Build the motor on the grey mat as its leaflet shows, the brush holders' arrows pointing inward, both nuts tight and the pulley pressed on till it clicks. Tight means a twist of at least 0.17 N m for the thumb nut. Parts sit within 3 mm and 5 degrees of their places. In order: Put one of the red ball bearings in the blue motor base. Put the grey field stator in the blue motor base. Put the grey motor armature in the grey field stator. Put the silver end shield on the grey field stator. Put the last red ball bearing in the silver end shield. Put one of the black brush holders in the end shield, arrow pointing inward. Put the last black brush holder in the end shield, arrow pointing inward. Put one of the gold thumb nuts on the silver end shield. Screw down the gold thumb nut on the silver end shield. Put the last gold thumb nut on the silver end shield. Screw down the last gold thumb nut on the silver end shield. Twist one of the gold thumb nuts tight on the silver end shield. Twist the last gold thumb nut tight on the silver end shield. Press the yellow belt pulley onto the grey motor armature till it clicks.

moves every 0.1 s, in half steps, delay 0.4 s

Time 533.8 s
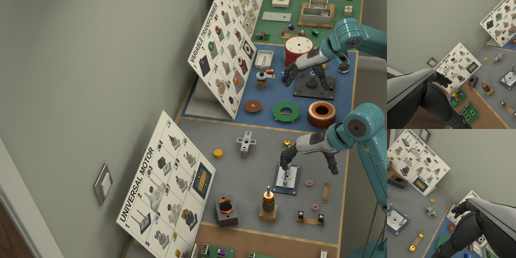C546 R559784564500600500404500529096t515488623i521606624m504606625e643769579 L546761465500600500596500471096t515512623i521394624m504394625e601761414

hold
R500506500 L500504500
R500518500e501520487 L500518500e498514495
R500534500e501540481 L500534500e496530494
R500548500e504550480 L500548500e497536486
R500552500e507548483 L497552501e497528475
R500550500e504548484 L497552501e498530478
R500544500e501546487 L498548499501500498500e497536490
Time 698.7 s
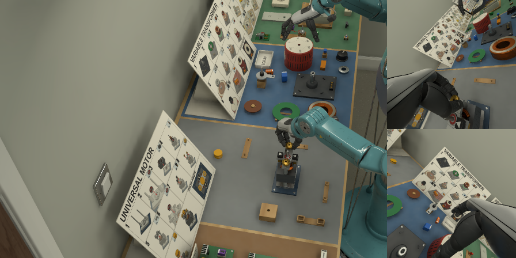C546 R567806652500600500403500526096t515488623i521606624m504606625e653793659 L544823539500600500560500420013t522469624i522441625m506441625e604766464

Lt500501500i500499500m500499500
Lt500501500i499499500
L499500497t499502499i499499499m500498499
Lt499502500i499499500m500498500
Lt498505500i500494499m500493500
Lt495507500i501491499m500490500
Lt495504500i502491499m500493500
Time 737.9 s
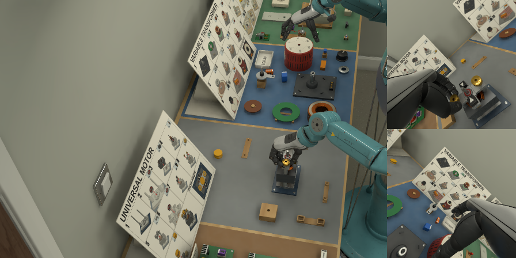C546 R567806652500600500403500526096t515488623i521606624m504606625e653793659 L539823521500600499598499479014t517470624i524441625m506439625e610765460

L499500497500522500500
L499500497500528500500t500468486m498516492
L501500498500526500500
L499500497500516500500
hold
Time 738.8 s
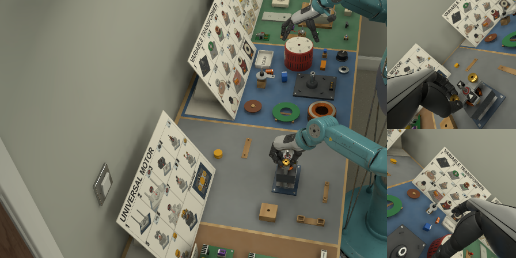C546 R567806652500600500403500526096t515488623i521606624m504606625e653793659 L539823521500600499592500460014t520469624i522440625m506440625e608760457

L499500497498512499500
L499500497498524499500t494468486
L499500497500528500500
L499500497500528500500
L499500497500518500500
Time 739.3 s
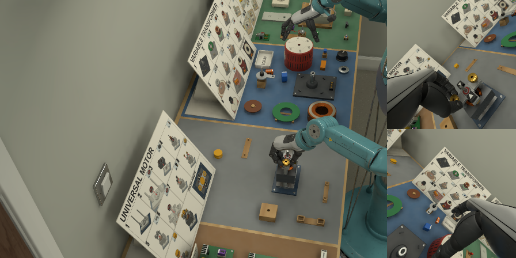C546 R567806652500600500403500526096t515488623i521606624m504606625e653793659 L539823521500600500591500459014t520469624i522440625m506440625e608759457

hold
Lt493468486i499517493m500514493
hold
hold
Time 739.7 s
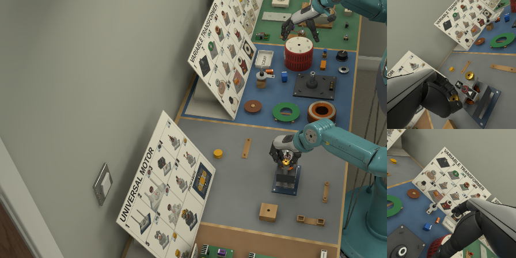C546 R567806652500600500403500526096t515488623i521606624m504606625e653793659 L539823521500600499583499444014t519469624i522439625m506441625e606755456

Li496515494m498513494
hold
hold
L500500500500514500500
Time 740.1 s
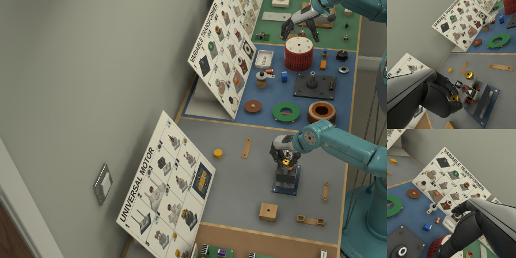C546 R567806652500600500403500526096t515488623i521606624m504606625e653793659 L539823521500600499581499442014t518469624i525440625m507441625e606754455

L498500499500526500500
L498500499500530500500
L498498499499528502500
L498500499500518500500
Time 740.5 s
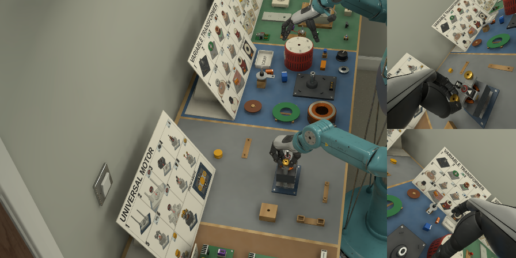C546 R567806652500600500403500526096t515488623i521606624m504606625e653793659 L539823521500600499581499442014t516469624i524440625m505441625e606754455

hold
Lt495469486i497517493m500514493
hold
hold
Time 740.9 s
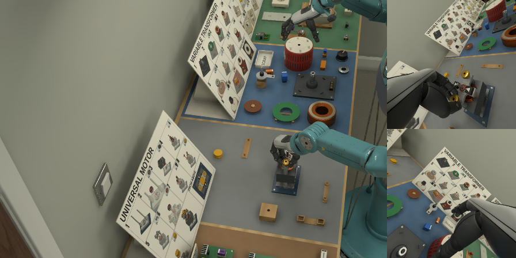C546 R567806652500600500403500526096t515488623i521606624m504606625e653793659 L540823521500600499569499428014t516469624i524439625m505441625e603752455

Lt496483494i499509497m501507497
Lt501500500i500500501m501500500
Lt500501500i500499500m500499500
Lt499501500i499499500m499498500
Lt498501499i500498499m499497500
Lt499502500i500497500m500497500
Lt498506499i500492499m501492500
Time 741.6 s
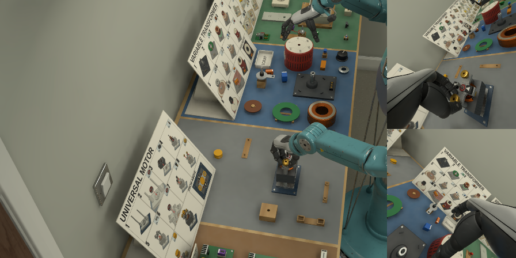C546 R567806652500600500403500526096t515488623i521606624m504606625e653793659 L539823521500600499567499426016t517470624i524439626m506441625e603751455

Lt499506500i500493500m501492500
Lt499503500i500496500
hold
L501486503500498500500m501499500
L503464508500492500500
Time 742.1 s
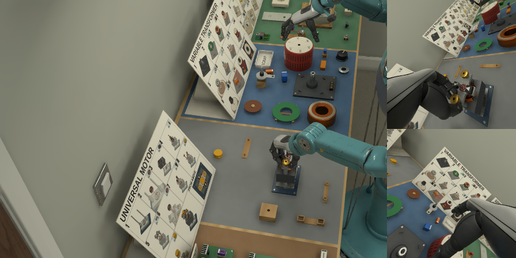C546 R567806652500600500403500526096t515488623i521606624m504606625e653793659 L539823521500600499567499426024t516474624i524434625m505436625e603751455

L507454520500474500500
L512462535500450500500
L512476546500432500500
L511490548500426500500
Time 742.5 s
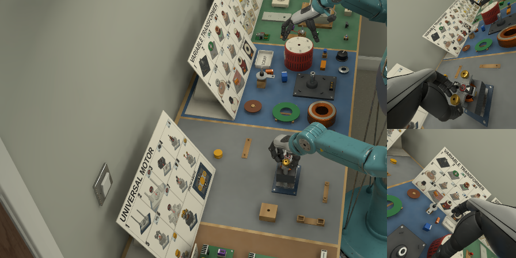C546 R567806652500600500403500526096t515488623i521606624m504606625e653793659 L539822521500600499567499426033t515478624i524430625m506430625e603751455

L510504549501424503500
L513520548501426503500e501602589
L512534539500442500500
L507544525498466499500
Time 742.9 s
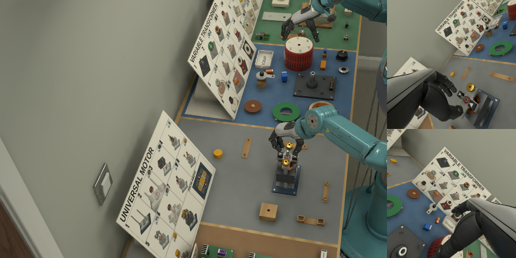C546 R567806652500600500403500526096t515488623i521606624m504606625e653793659 L541814528501600499587499451033t515477624i524430625m507429625e604756457

L503540510
L502522501500498500500
hold
hold
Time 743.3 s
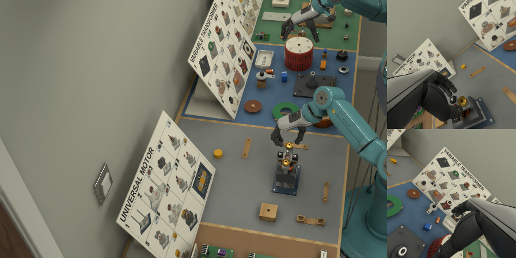C546 R567806652500600500403500526096t515488623i521606624m504606625e653793659 L544817537500600500600500499033t515477624i524430625m507429625e605775472

hold
hold
Lt500496500i500505500m500504500
L500502500
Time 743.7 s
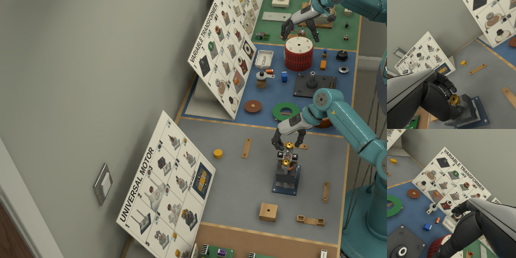C546 R567806652500600500403500526096t515488623i521606624m504606625e653793659 L544823538500600500600500505033t515477624i524430625m507429625e606778476

Lt500496500i500505500m500504500
Lt500496500i500505500m500504500
Li500505500m500504500
Lt500497500i500505500m500504500
Lt500501500i500506500m500504500
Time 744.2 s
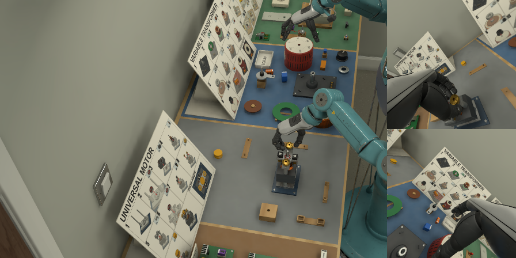C546 R567806652500600500403500526096t515488623i521606624m504606625e653793659 L544823538500600500600500504026t515474624i524434625m507433625e606778475

Li500500499m500505500
L500500500t501488497i498506498m500505498
Lt502474491i497512495m499509495
Lt503471489i497515494m499512493
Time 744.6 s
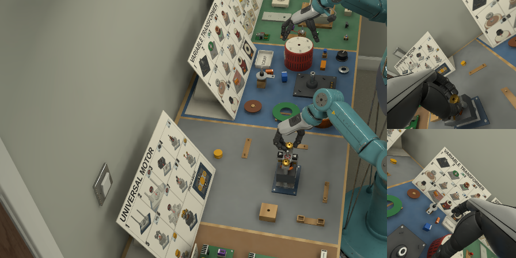C546 R567806652500600500403500526096t515488623i521606624m504606625e653793659 L544823538500600500600500504019t516472624i524439626m507437625e606779476

Lt502478492i498513495m499510495
L500498500500506500500
L500498500500520500500
L500498500500530500500
L500498500500534500500
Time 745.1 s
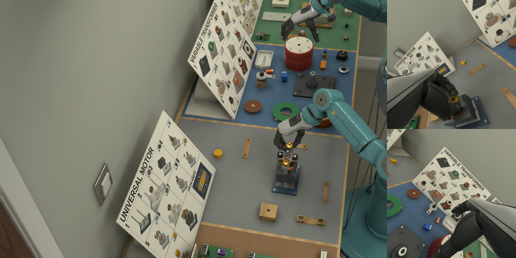C546 R567806652500600500403500526096t515488623i521606624m504606625e653793659 L544823538500600500600500504015t515469624i524440625m506439625e606779476

L500498500500534500500t501475491i497514495m500510496
L500498500500534500500t500472489i497516494m500511495
L500500500500534500500t500469487i496518493m500513494
L500500500502536501500t499470487
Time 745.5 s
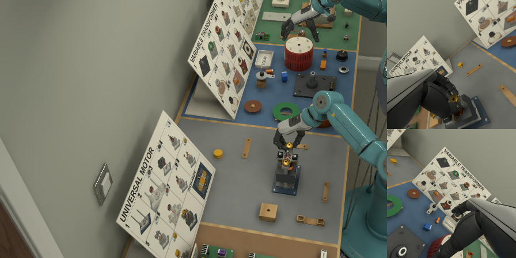C546 R567806652500600500403500526096t515488623i521606624m504606625e653793659 L544823538500600500600500492015t517469624i524440625m506440624e606776472

L500498500502536501500t497470487
L500498500500534500500
L499500497500526500500
L499500497500514500500
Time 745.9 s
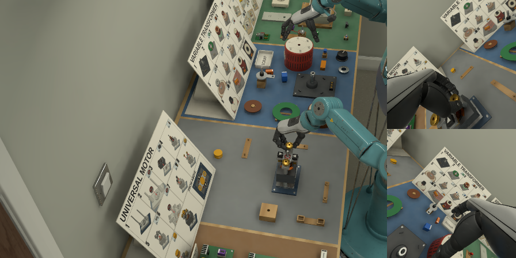C546 R567806652500600500403500526096t515488623i521606624m504606625e653793659 L544823538500600499595500468013t520468624i525441625m506440624e604770467

Lt494470487
hold
hold
L499500497498512499500t492471487i498516494
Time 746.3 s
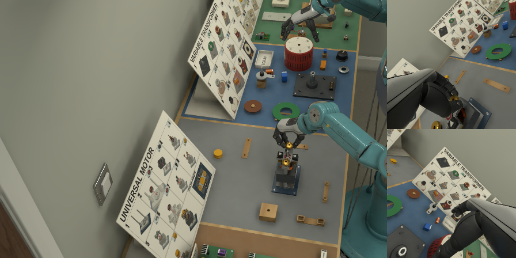C546 R567806652500600500403500526096t515488623i521606624m504606625e653793659 L544823539500600500585500447012t521468624i523442625m506440624e602765463

L499500497498524499500
L499500497500528500500
L498500495500526500500t491471487i496512495
L495500491499516502500t492472487i497508496m499515493
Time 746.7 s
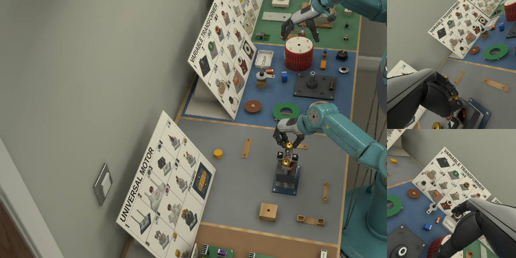C546 R567806652500600500403500526096t515488623i521606624m504606625e653793659 L544823539500600500583501444012t521468624i523442625m506440624e602764463

hold
hold
L489498491498500499500t492474488m500517492
hold
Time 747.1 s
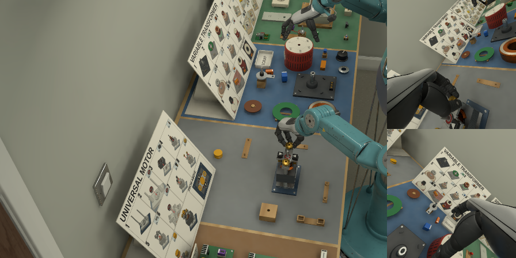C546 R567806652500600500403500526096t515488623i521606624m504606625e653793659 L545823539500600501571501430008t519466623i523447624m506438625e600761462

hold
L490500492497510501500t491474487i499506497
L490500492497522501500
L490498492497528501500
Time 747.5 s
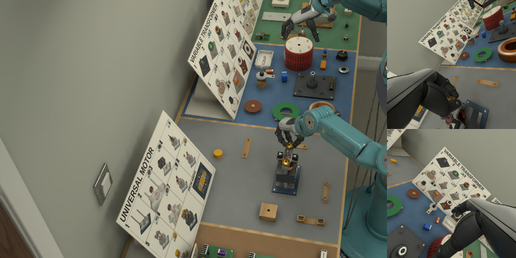C546 R567806652500600500403500526096t515488623i521606624m504606625e653793659 L545823539500600501570501429008t519465623i523447623m506438625e600760461

L489498491499526502500t489474488i499504498m499517491
L487498490499516502500
hold
Lt489477489i499501500m501519491
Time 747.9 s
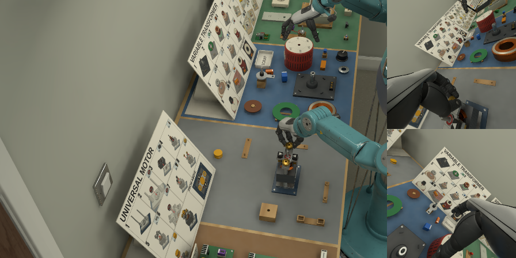C546 R567806652500600500403500526096t515488623i521606624m504606625e653793659 L545823539500600501562500422007t519465623i523448623m506438625e599759461

hold
Lt488477489
Li500502499m497517491
L484498491497502503500
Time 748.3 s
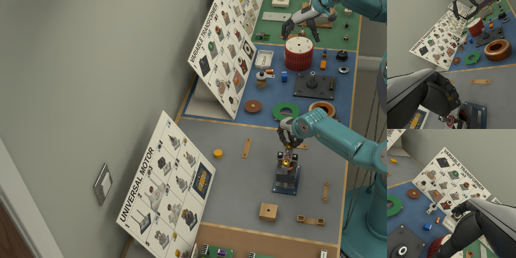C546 R567806652500600500403500526096t515488623i521606624m504606625e653793659 L546823539501600501554501416004t519463622i523450622m504437625e597757461

L484498491497512503500
L482498491499522502500t488477488i499500500m498518491
L482498491499526502500t501475488i498506497m498515493
L482498491499526502500t501473487i498509497m498518493
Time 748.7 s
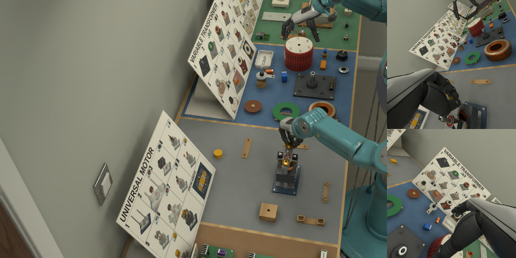C546 R567806652500600500403500526096t515488623i521606624m504606625e653793659 L546823539501600501554500416004t518463623i523450622m508438625e597757461

L483498493499518502500
Li498511496
Lt497476488i498512495m500517492
Li497513494m500517492
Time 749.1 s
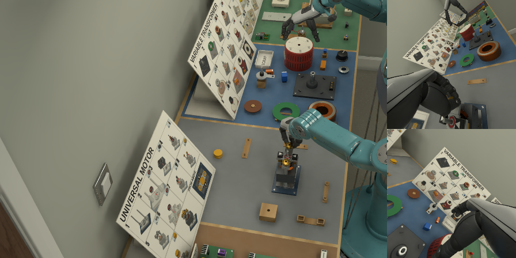C546 R567806652500600500403500526096t515488623i521606624m504606625e653793659 L546823539500600501540500408001t521460622i522449622m506438625e596756461

Lt496476488i497513494
Li496514494m498517492
L490498487t494480490
L492492488i495516493m497517492
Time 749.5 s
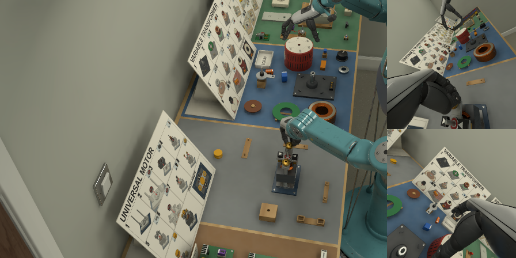C546 R567806652500600500403500526096t515488623i521606624m504606625e653793659 L545823540500600501535501406000t524458621i524449624m507441625e595756462

L492484488t494480490
L492476488t494479489i497518492m496518491
L493474484i499518492
hold
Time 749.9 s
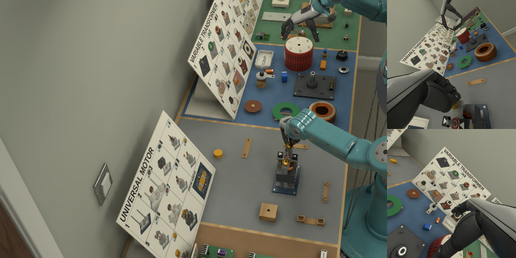C546 R567806652500600500403500526096t515488623i521606624m504606625e653793659 L545823540500600501535501406000t526453620i523446625m508442625e594756462

L501496498t494480490i492520492m499505499
L499500502500500500500m500501501
hold
Lt495479488i492522490m500502499
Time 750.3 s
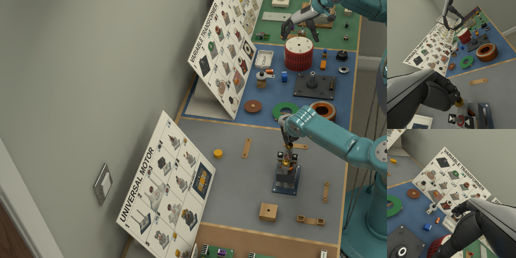C546 R567806652500600500403500526096t515488623i521606624m504606625e653793659 L544818538499600501535501406000t526450619i527446626m506458618e594754461

Lt495478488
hold
L499500502500496500500t498481490i495522491m500500501
L500500500498482499500t494495497i498512495m500491504
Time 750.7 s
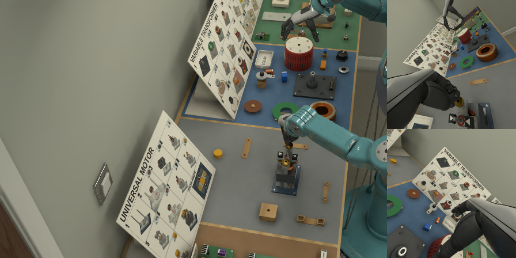C546 R567806652500600500403500526096t515488623i521606624m504606625e653793659 L544818538499600501535501406000t525450620i527444627m505460618e594753461

L500500500498466499500t492516503i500495499m500477507
L502500501498448499500t492525504i499491498m501474506
L502500501500436500500t493526504i500487500m501481503
L501500503500430500500i500489500m501487502
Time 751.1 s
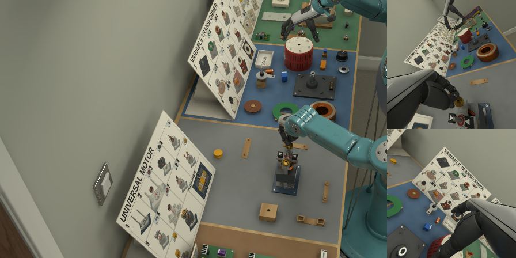C546 R567806652500600500403500526096t515488623i521606624m504606625e653793659 L544818538500600500538501407000t524449620i525443627m505461618e595753461

L499500502500428500500
L498500499502428501500
L498500499502432501500
L500502500500442500500
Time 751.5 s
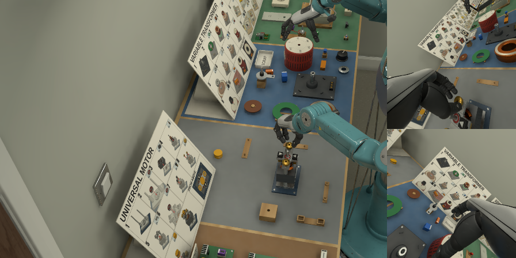C546 R567806652500600500403500526096t515488623i521606624m504606625e653793659 L544819538500600499570499429025t516474624i524433626m506434625e598756460

L502506501497454501500
L502512501497466501500
L500518500500474500500
L500520500500478500500
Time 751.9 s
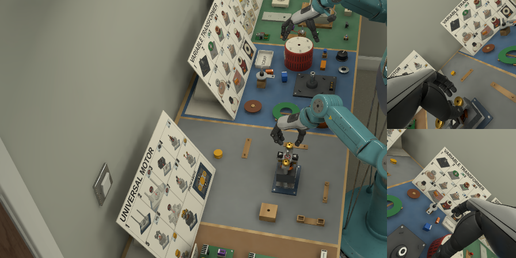C546 R567806652500600500403500526096t515488623i521606624m504606625e653793659 L544819538500600501596500471034t515478624i524429626m506429626e602766465

L500516500498482499500
L502508501498490499500
L500502500500496500500
hold
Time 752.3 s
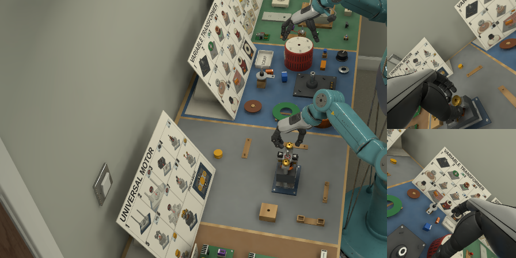C546 R567806652500600500403500526096t515488623i521606624m504606625e653793659 L544821538500600501600500495034t515478624i524429626m506429626e603773471

hold
hold
L498500499t500495500i500506500m500505500
L497500497t500494500i500507500m500506500
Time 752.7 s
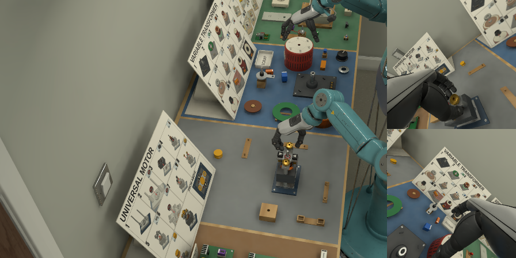C546 R567806652500600500403500526096t515488623i521606624m504606625e653793659 L544823538500600500600500502034t515478624i524429626m506429626e604776474

Lt500494500i500507500m500506500
Lt500495500i500507500m500506500
Lt500500499i500507500m500506500
L500500500500502500500t500501499i500507499m500506499
L500500500500514500500t500501500i500502499m500506499
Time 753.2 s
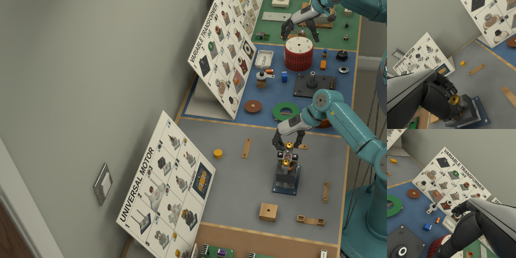C546 R567806652500600500403500526096t515488623i521606624m504606625e653793659 L544823538500600500600500502025t515474625i524435626m506434626e604776473

L502500501500526500500t500499500i499504499m500501499
L503500499500532500500t501486497i498509497m500505497
L503500499500534500500t503473491i497516494m499510494
L502500501500534500500t504466486i496521491m499515492
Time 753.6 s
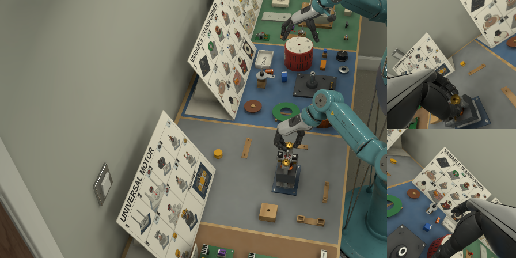C546 R567806652500600500403500526096t515488623i521606624m504606625e653793659 L543823538500600500600500500019t515474624i524440626m506440626e604776473

L502498501500534500500m499514493
L502498501500534500500i495522491m500513494
L501498503500532500500t503468487
L502498501501520498500m500511495
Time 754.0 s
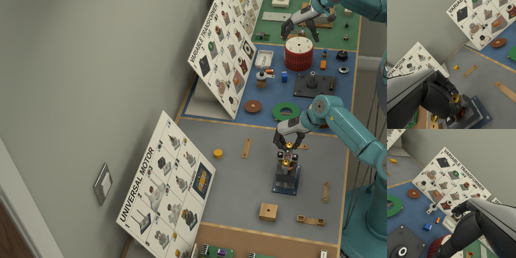C546 R567806652500600500403500526096t515488623i521606624m504606625e653793659 L543823537500600500597500478014t515471624i525440626m506443624e603771468

hold
Lt499468486i496524490
hold
hold
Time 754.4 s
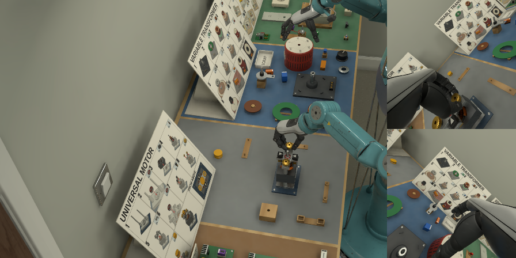C546 R567806652500600500403500526096t515488623i521606624m504606625e653793659 L543823537500600499590500456013t518470624i524439626m506445624e602765464

hold
L501500503500508500500
L501500503500518500500
L501500503500522500500
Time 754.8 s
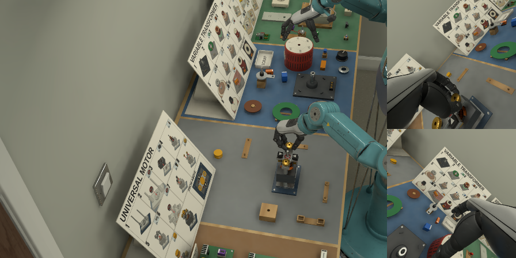C546 R567806652500600500403500526096t515488623i521606624m504606625e653793659 L543823537500600500589500455012t518469624i527440626m505445624e602764463

L501500503500520500500
L501498503500514500500t498469486m500510495
hold
hold
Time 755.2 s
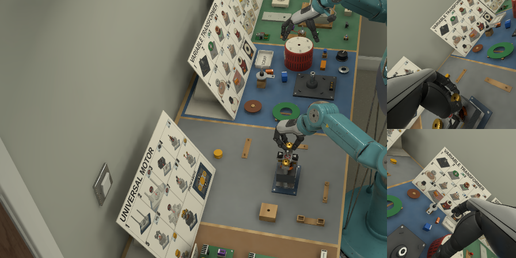C546 R567806652500600500403500526096t515488623i521606624m504606625e653793659 L543823537500600500586500448011t518469624i527440626m505445624e601763463

L503500503500508500500
L501500503500516500500
L502500501500520500500t496469487i492523490m501509496
L502500501500520500500
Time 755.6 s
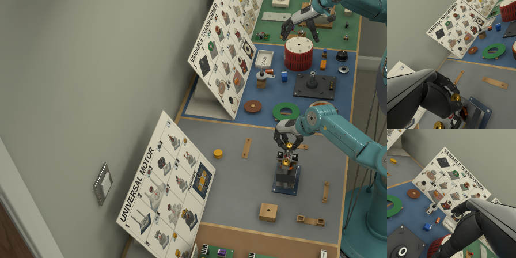C546 R567806652500600500403500526096t515488623i521606624m504606625e653793659 L543823537500600500581500442011t519469624i527440626m505446624e600761462

hold
L501500503
L501500503501502498500
hold
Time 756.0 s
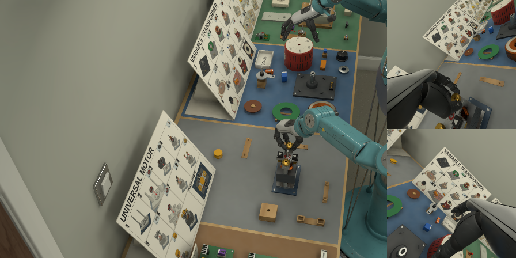C546 R567806652500600500403500526096t515488623i521606624m504606625e653793659 L543823537500600500575500434009t519469624i531443626m505445624e600759461

Lt495470486i488521490m500510495
hold
Lt497477491i490518492m501507496
Lt499492498i498507498m501503499
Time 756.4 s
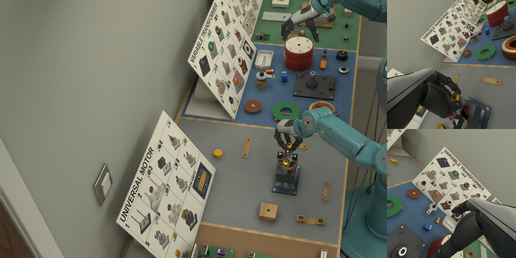C546 R567806652500600500403500526096t515488623i521606624m504606625e653793659 L543823537500600500573500431009t519468624i531443626m505445625e599758461

Lt501501500i503502499m501500500
L501500503t500501500i502501499m500499500
Lt499501500i501500499m500498500
Lt499502500i501499500m500497500
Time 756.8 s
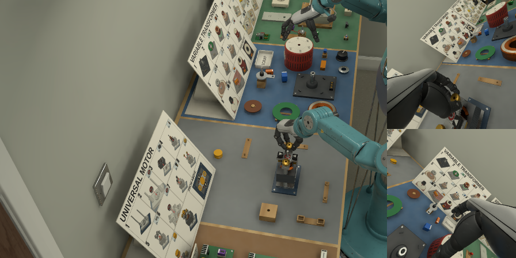C546 R567806652500600500403500526096t515488623i521606624m504606625e653793659 L544823537500600500572500431011t518469624i528440626m505444625e599758461

Lt498505499i500494499m500491500
Lt497511500i495486499m501483500
Lt497513501i494484500m502480500
Lt498508500i496489500m501487500
